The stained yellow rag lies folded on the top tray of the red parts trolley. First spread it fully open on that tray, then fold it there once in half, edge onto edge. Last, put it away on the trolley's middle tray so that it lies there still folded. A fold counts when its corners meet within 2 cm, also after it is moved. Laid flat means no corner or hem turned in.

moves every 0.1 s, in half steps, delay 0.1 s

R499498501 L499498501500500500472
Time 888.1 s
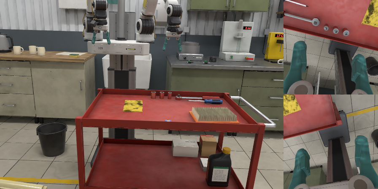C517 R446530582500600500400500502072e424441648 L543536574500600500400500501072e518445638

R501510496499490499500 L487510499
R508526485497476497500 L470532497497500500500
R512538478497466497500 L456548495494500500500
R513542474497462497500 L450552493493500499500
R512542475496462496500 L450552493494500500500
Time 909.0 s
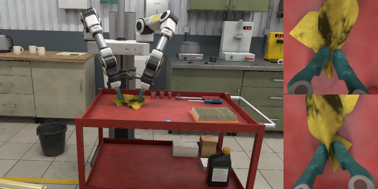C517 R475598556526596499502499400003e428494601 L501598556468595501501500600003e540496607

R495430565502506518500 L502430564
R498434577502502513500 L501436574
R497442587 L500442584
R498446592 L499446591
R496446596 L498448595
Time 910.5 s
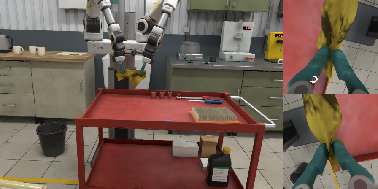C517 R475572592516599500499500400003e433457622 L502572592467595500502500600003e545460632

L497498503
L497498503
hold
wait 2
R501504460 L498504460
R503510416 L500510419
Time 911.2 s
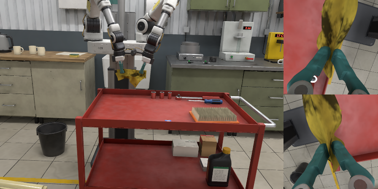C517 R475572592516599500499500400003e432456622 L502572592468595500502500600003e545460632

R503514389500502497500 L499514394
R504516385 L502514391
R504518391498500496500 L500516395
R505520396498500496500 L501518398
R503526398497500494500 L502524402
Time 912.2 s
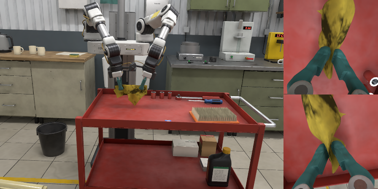C517 R477587549522598500499501400003e431489603 L503585549467595501502499600003e540488609

R493562553500498492500 L491554554
R493556550498494493500 L491546554
R494548540500494494500 L492538547
R494540530500494497500 L494530540
R495524517 L496516526
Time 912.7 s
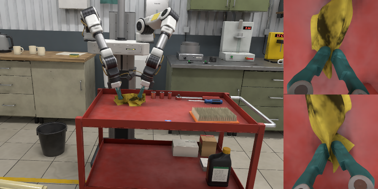C517 R476602560529596500501500400003e428494601 L501599560468595500502500600003e541492608

R496508507500498500500
hold
L499498501
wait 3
L500500500
L499500499
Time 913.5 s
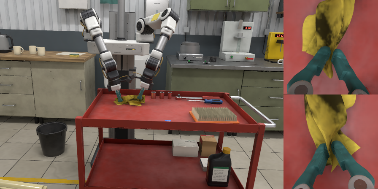C517 R475605562529596501503500400003e427496600 L501601563468595500502500600003e541492608

hold
hold
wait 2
R499500504
R499502501500500500510
R499502499500500500506
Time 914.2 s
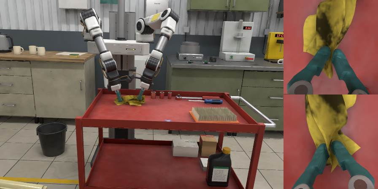C517 R475606562529596501503500400003e427496600 L501601562468595500502500600003e541493608

R498500496500500500516
R498498493
R500498492500500500516
R500498492
R500498492499500499515
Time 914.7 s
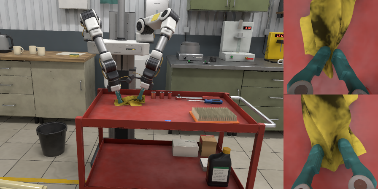C517 R475606560529596501503500400028e427497600 L501601562468595500502500600003e541493608

R500498492
R498500490500500500510
R500500492
R500500494
R500500497
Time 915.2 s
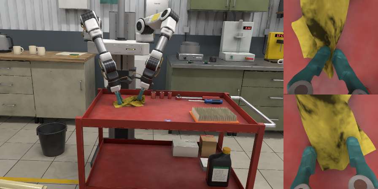C517 R475606557529596501503500400048e427499600 L501601562468595500502500600003e541493608

hold
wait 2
R500496500
R501492499
hold
hold
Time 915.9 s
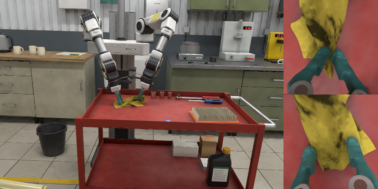C517 R476606557529596501503500400048e428499600 L501601562468595500502500600003e541493608

hold
R499498501499500499460
R499498501499500499460
R499498501500500500460
hold
hold
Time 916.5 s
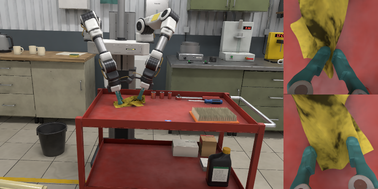C517 R476605556529596501503500400042e428499600 L501601562468595500502500600003e541493608

R500498503500500500468
hold
R499498501
hold
hold
